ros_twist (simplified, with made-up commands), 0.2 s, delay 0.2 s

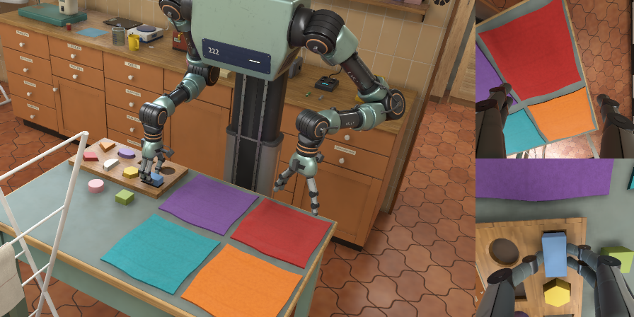R 225 -227 870, 1 0 -100, 100 -1 1, 29, tips 0 -23 145, 12 23 146, -12 23 146. L 250 296 999, 11 0 -99, 42 91 5, 126, tips 0 75 145, 12 -74 147, -12 -74 147. Base. Camera 1385 583 1811, -79 -34 -52, -44 89 9

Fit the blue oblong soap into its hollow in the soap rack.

right_twist: {linear: {x: 0.002, y: 0.002, z: -0.017}, angular: {x: 0.00, y: 0.00, z: 0.00}}
right_gripper: {position: 0.014}
right_thumb: {thumb_x: 0.000, thumb_y: 0.000, thumb_z: 0.000}
right_index: {index_x: 0.000, index_y: 0.000, index_z: 0.000}
right_middle: {middle_x: 0.000, middle_y: 0.000, middle_z: 0.000}
left_twist: {linear: {x: 0.000, y: 0.000, z: 0.000}, angular: {x: 0.00, y: 0.00, z: 0.00}}
left_gripper: {position: 0.126}
left_thumb: {thumb_x: 0.000, thumb_y: 0.000, thumb_z: 0.000}
left_index: {index_x: 0.000, index_y: 0.000, index_z: 0.000}
left_middle: {middle_x: 0.000, middle_y: 0.000, middle_z: 0.000}
cmd_vel: {linear: {x: 0.000, y: 0.000}, angular: {z: 0.00}}
